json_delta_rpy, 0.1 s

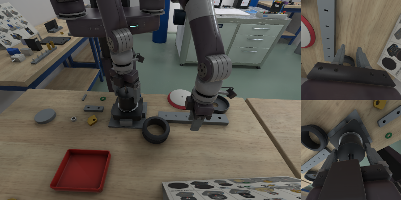R 411 -27 119, 0 0 -100, -71 -71 0, 86. L 600 182 96, 0 0 -100, 93 -35 0, 36. Base. Camera 851 -71 499, -69 23 -68, 30 95 2

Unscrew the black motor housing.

{"right": {"position": {"x": 0.2, "y": -0.1, "z": 0.3}, "rotation": {"roll": 0.1, "pitch": -0.2, "yaw": -11.7}}}
